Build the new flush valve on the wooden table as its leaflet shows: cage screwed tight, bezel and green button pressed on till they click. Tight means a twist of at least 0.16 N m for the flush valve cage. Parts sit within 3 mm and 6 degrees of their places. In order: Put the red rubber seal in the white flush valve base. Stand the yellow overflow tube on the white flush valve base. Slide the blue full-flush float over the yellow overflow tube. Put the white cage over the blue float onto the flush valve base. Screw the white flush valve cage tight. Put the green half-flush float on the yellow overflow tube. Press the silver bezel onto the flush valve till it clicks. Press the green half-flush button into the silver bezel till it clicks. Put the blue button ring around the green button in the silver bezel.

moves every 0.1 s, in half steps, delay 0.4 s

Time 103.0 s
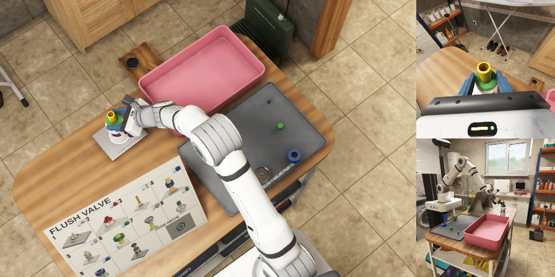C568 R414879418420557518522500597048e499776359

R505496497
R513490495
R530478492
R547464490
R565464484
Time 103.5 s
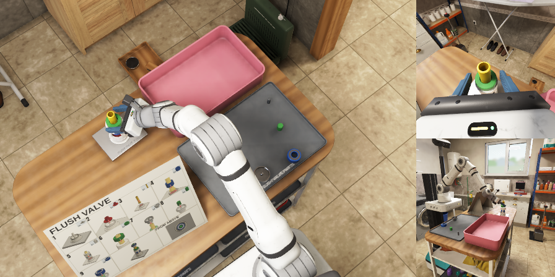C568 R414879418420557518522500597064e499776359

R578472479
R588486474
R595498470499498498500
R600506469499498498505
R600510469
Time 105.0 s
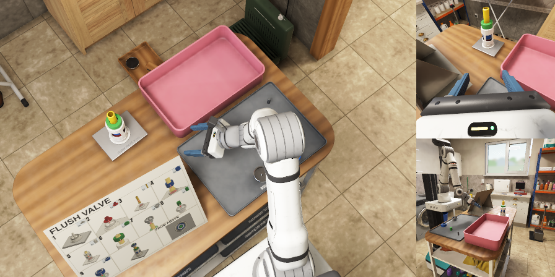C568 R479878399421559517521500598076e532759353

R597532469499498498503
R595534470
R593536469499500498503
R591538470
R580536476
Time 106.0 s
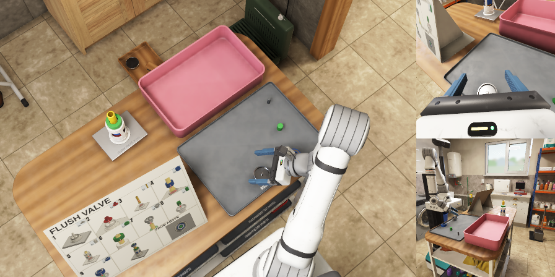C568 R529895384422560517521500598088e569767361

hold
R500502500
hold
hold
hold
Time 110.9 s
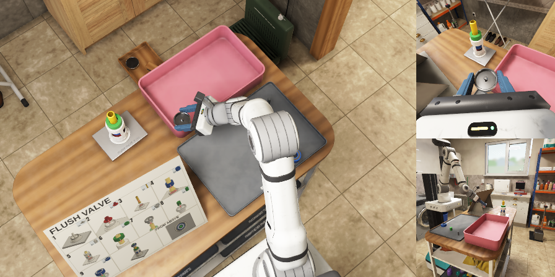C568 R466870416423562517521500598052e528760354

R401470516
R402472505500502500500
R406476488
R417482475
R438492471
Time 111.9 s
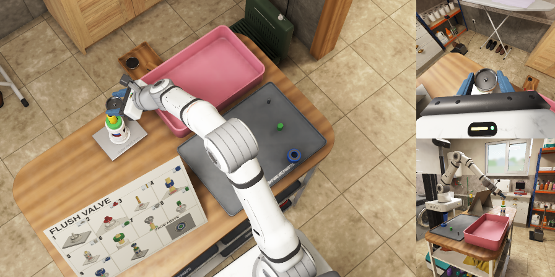C568 R417857421423561518523501597052e507765351

hold
hold
hold
R502506499
R503514501
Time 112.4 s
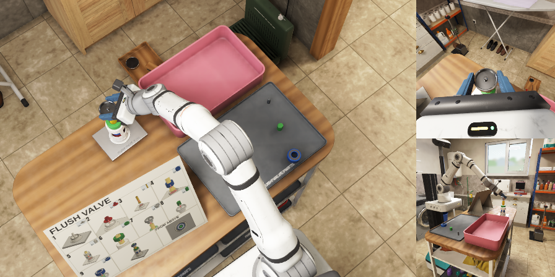C568 R413858418423561518523501597052e504766351

R501516502
R500514500
R501516497
R502518499
R500518500
R500514500
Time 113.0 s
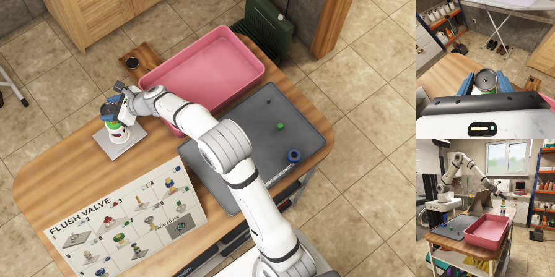C568 R413861419423561518523501597052e504767351

R500510500
R502512499
hold
hold
R500508500
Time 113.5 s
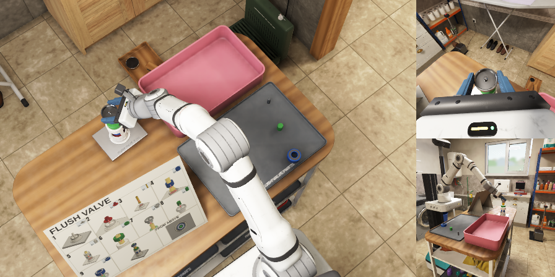C568 R413865418422561518523501597052e502769353

R500502500
hold
hold
hold
R500502500501500497516
hold
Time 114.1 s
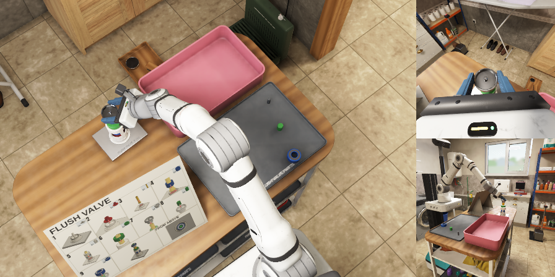C568 R413865418422560518523501597052e503769353

hold
R502500499500500500500
hold
hold
R504496500
R512488498
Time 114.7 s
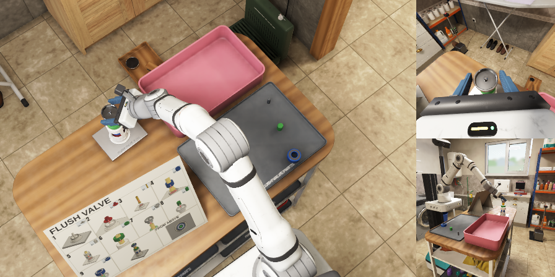C568 R413865418423561518523500597067e502769353

R528476493
R544464489
R562466488500504500500
R580478492500510500500
R593494494500516500500
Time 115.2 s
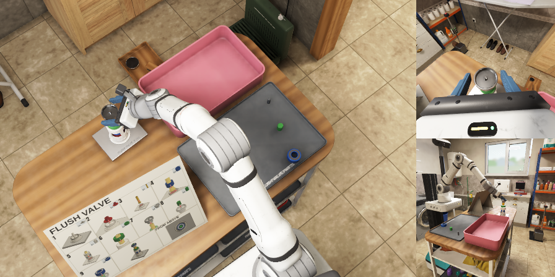C568 R414864418423561518523500597068e503768352

R600508499500520500500
R607518502500522500500
R608524504500524500500
R606526505500528500503
R606530505500530500500
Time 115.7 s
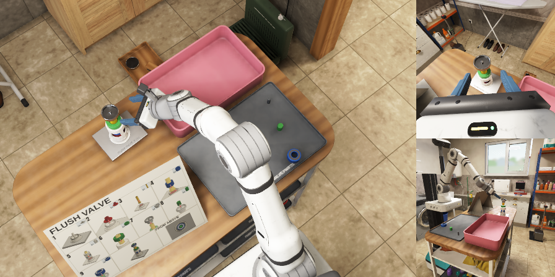C568 R433858416424561524530500595068e514759346

R606532505500532500496
R607532507502532499500
R605534508502532499493
R605536508501534502500
R605536508501534502500
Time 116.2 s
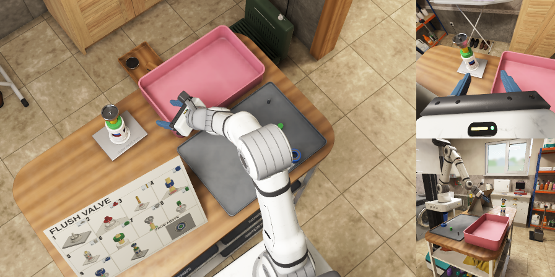C568 R462864417431560541552500586071e525754344

R607536507502534499500
R605538508502534499496
R605540508502534499500
R605540508502532499500
R603540509500530500500
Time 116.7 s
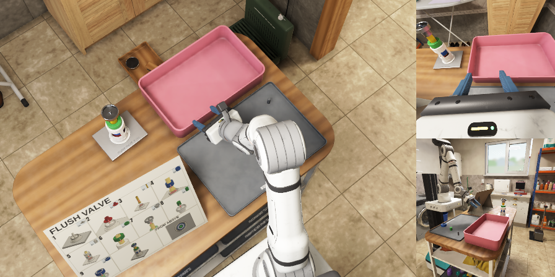C568 R490873420446559561575501566063e532755347

R603542509501528502497
R602546507502526499500
R601546508502522499500
R596546508500520500500
R585544508500516500500
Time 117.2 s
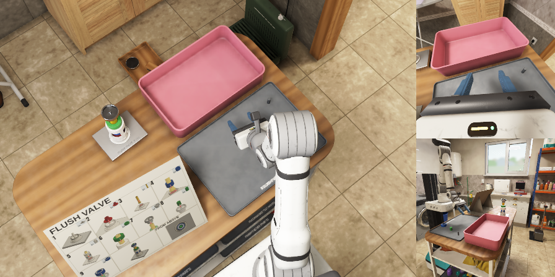C568 R519884422467558574591500541059e541760356

R564538508
R545528507500502500503
R527520503500502500500
R514512504
R504508503500500500496
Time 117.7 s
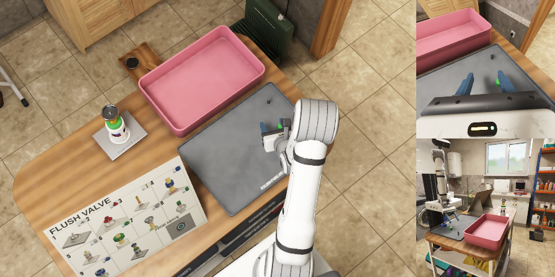C568 R546896424482558580597500522056e556770368

R501504502
hold
R500500500500500500506
R500500500500500500514
hold
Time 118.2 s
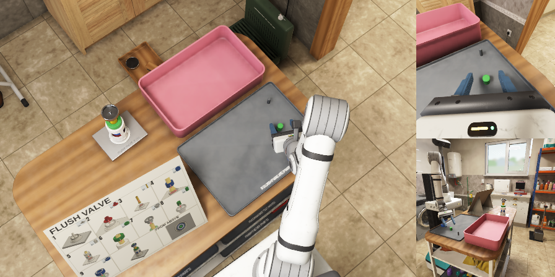C568 R553901425483557580598500521059e562775372

hold
hold
R500500500500500500489
hold
hold
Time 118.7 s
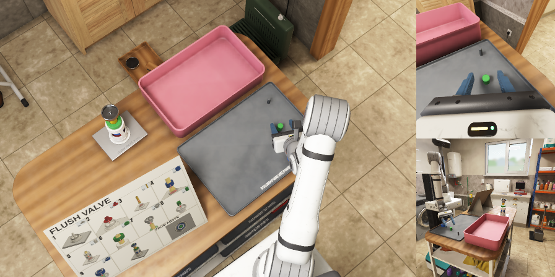C568 R553902426483557580598500521056e562776372

hold
hold
R498502501500500500493
R498506501
R497508504500500500492
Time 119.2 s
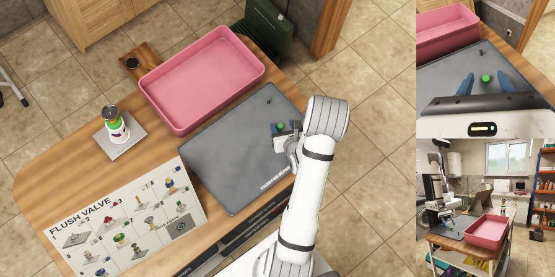C568 R553902426483557580598500521054e562776372

R498510505
R498510505
R500510504500500500494
R500510504
R499510503
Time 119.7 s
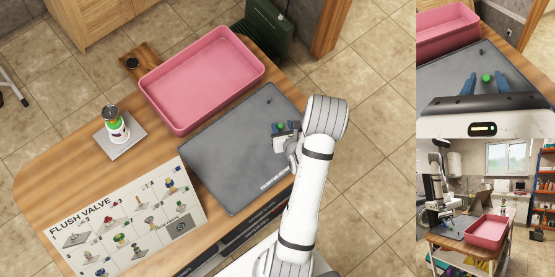C568 R552903426483557580598500521039e562777373

R499510503
hold
hold
hold
R500498500500500500467
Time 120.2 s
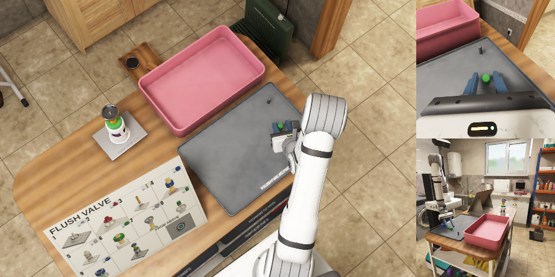C568 R552906427483557580598500521033e562779375

hold
R500500500
hold
hold
hold
R500498500
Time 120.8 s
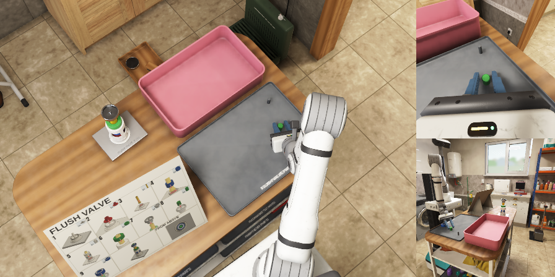C568 R552906428483557580598500521024e562780376

R500488500
R496474500
R478456498
R458446498500498500500
R432442497500492500500
R413444496500486500500
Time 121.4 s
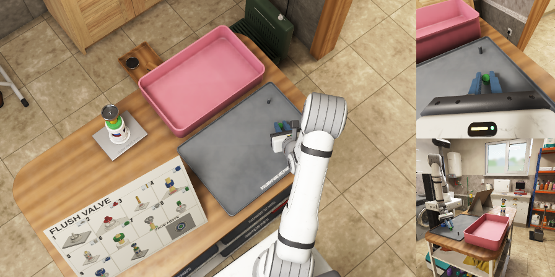C568 R552905428483557580598500521018e562779375

R404448496500480500500
R400452497500476500500
R397456496500474500500
R397458496500472500500
R396460494500468500500
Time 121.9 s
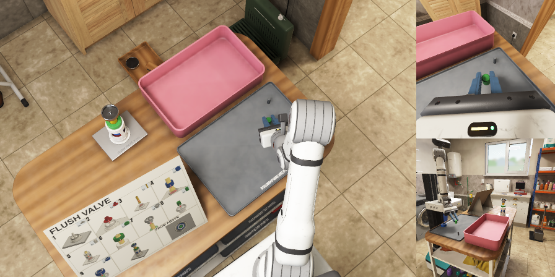C568 R538892427479557579596500526018e550767365

R396460494501466502500
R395462492501466502500
R393464493498464501500
R393466493498464501500
R395466492500464500500
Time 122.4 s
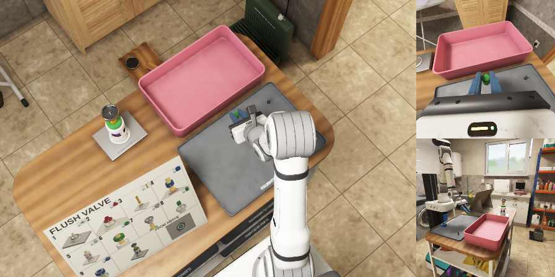C568 R510880425460558571587499549018e538758354

R395468492501464502500
R395468492501466502500
R395470492498466501500
R395470492498468501500
R395470492500470500500
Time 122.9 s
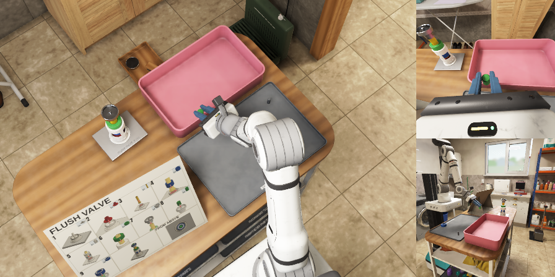C568 R481870423440558555567499574018e530755348

R395472492501472502500
R393472493501474502500
R395474492500476500500
R398476493500482500500
R403480495499488503500
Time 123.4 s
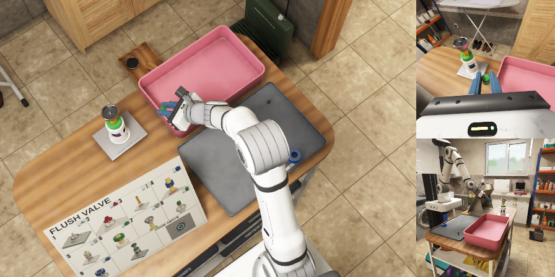C568 R453862420426558534542499591018e522757347

R420484497
R440490499500498500500
R463494500
R477498499
R488500500
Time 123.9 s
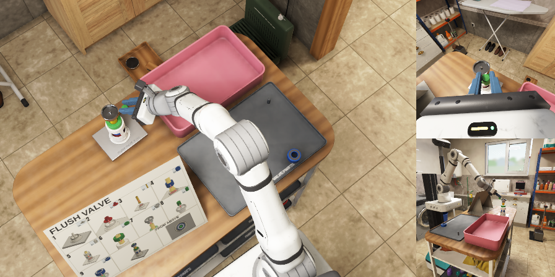C568 R425855418421558520524500597018e511761349

R493500499
hold
hold
hold
R503506501
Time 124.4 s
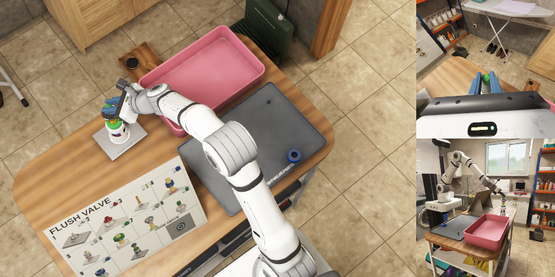C568 R414854418421558519523500597018e506764349

R503514501
R500516500
R500514500
R500512500
R500514500
R500514500
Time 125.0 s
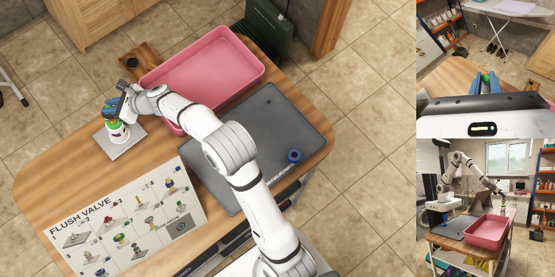C568 R414856418420558519523500597018e506765350

R502512499
R502510499
R500512500
R500514500
hold
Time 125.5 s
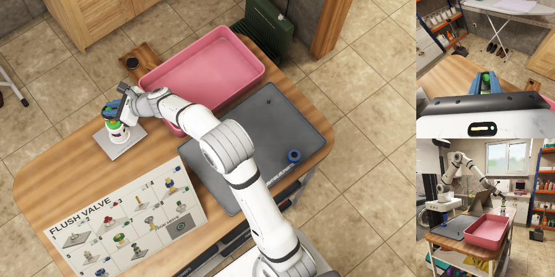C568 R414859418420558519523500597018e505766351

R500506500
R500502500
hold
hold
R500502500500500500515
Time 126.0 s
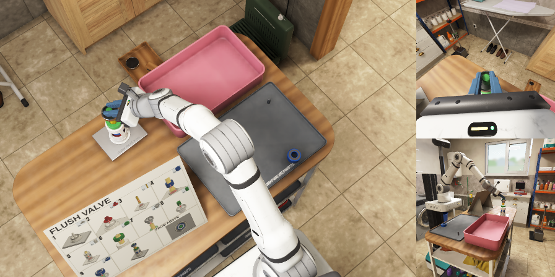C568 R414860418420557519523500597018e505766352

R500502500500500500512
hold
hold
R502496499
R510492497
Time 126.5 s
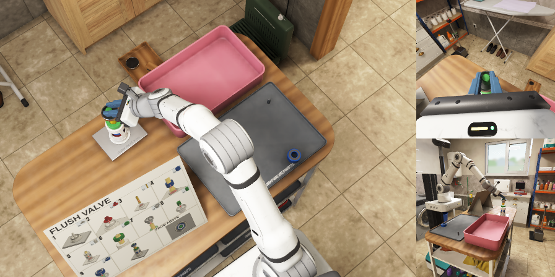C568 R414860418420557519523500597023e505766351

R521486493
R540476489
R558472488500502500500
R579484486499506498500
R593500482499508498500
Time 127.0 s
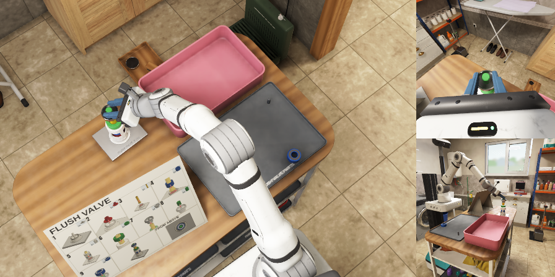C568 R416859418420557519523500597030e505766351

R602510482500510500500
R606518484500512500500
R606522484499514498500
R604526485499516498505
R604528485500516500500
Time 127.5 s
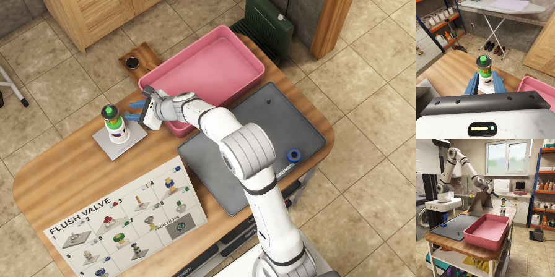C568 R435856414421558523527500596030e515758345

R604530485500516500508
R602532486499518498500
R601534485499518498505
R602534486499518498500
R603534488499518498506
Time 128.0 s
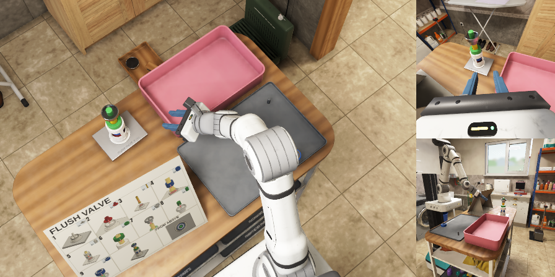C568 R464862410425557533541500591039e527753342

R602534486499518498500
R602536486499518498506
R601538487500518500500
R601538487500518500506
R601538487499518498500
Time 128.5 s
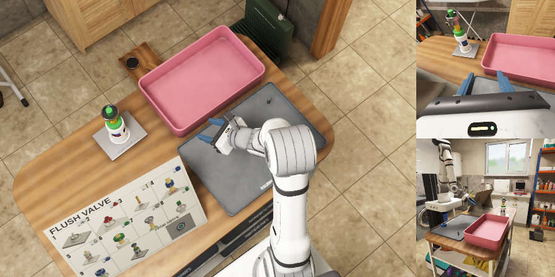C568 R492871407432558545555500583052e537752343

R602538489497516499505
R601542492497516499500
R601542492500516500506
R598542487500514500500
R597542485500512500504
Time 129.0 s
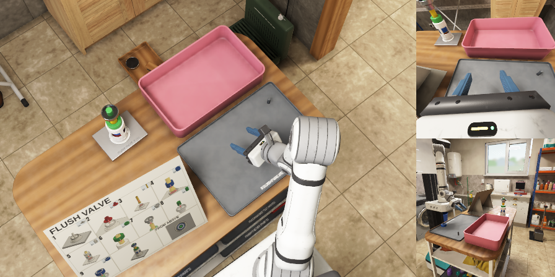C568 R520881404441559555568500573069e550756350

R596544488499512498500
R591544490499510498500
R573540491
R556534494500502500500
R536524498
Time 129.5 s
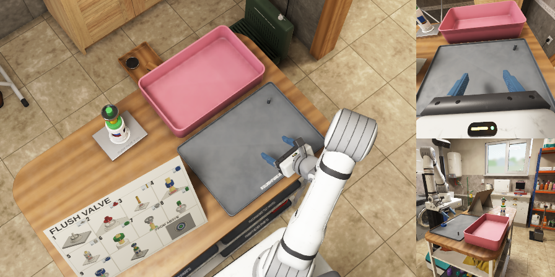C568 R547893401448559562577500564079e572765357

R519516501
R507510501
R503506501
hold
hold
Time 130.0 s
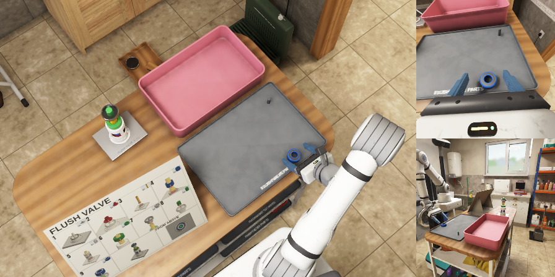C568 R563902399451559564579500561079e589774358

hold
R498502501500500500493
R497506504
R498510505500502500486
R497510504
R497510504
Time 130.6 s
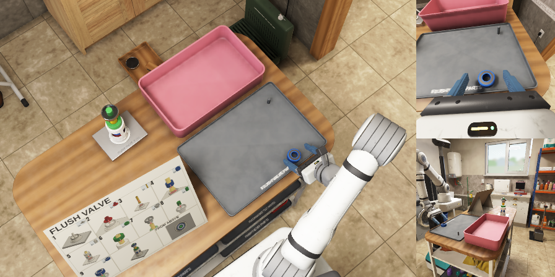C568 R563903399451559564579500561079e591776359

R497510504500500500494
R497510504
R497510504
R497506504
hold
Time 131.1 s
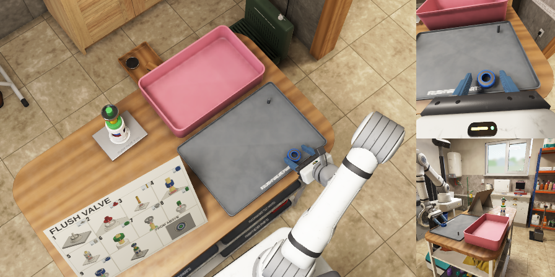C568 R563906400451559564580500560060e591778361

hold
hold
R500500500500500500460
R500500500500500500460
R500500500500500500460
R500500500500500500460
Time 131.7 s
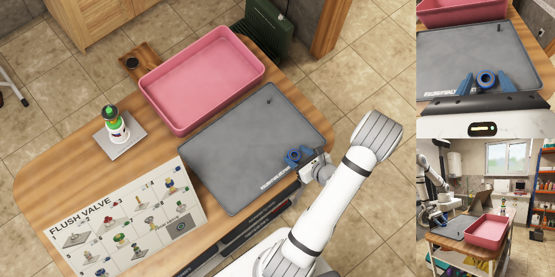C568 R562907401451559564580500560058e591780363

R500500500500500500460
R500500500500500500490
R500494500500500500490
R500484500500500500490
R491470500
R472452504
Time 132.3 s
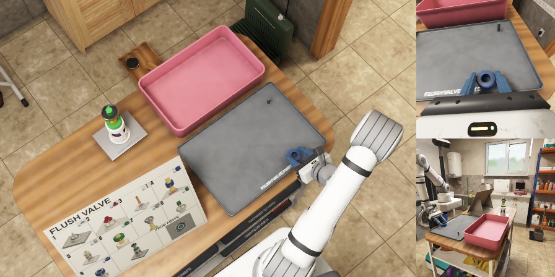C568 R562908401451559564580500560044e591780363

R451440507499498498500
R427438509499494498500
R413440512500492500500
R407444513501488502500
R403448511501486502500
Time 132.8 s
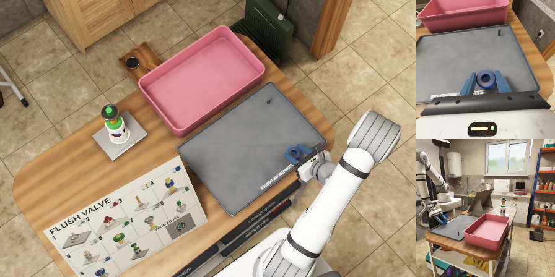C568 R560901402451559564580500560044e586774360

R401450512500486500500
R399454513500484500500
R398456511501482502500
R398456511501482502500
R399458513500480500500
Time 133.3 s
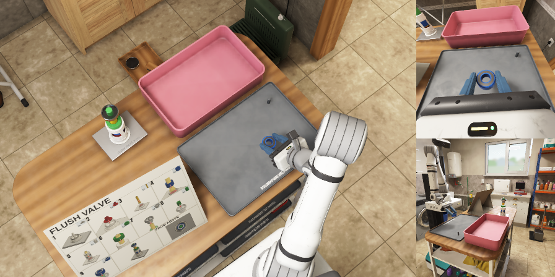C568 R536886404446560560574500567044e563759353

R398460511502480499500
R398462514501480502500
R397462512501480502500
R397464512500480500500
R397464512500480500500
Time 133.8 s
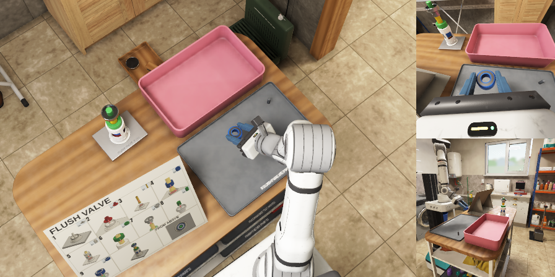C568 R509874407438560550563500578044e545752344

R397466512500480500500
R395468513501480502500
R395468513501482502500
R395470513500484500500
R395472513500484500500
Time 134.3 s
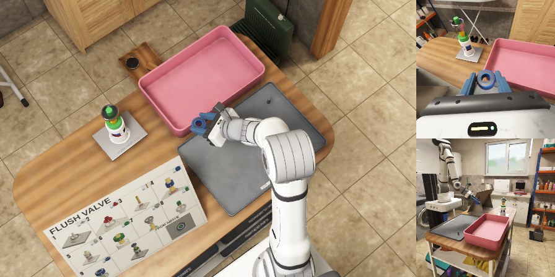C568 R480864410429560538547500588044e534751339

R395474513501484502500
R396478515501486502500
R394480516500490500500
R396484515500492500500
R404490512
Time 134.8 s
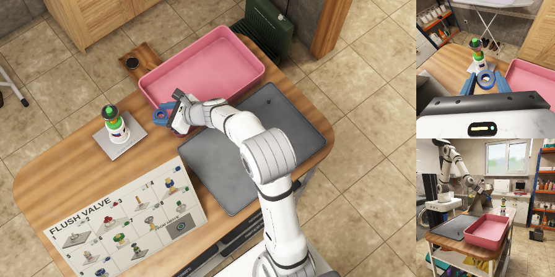C568 R451855413424560526532500595044e524753341

R422496512501498502500
R445502508
R467504507
R481504504
R489502501
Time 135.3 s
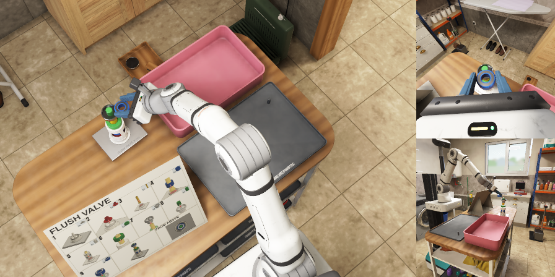C568 R423851416422560519523500597044e512759346

R496502500
hold
hold
R503506501
R505514502
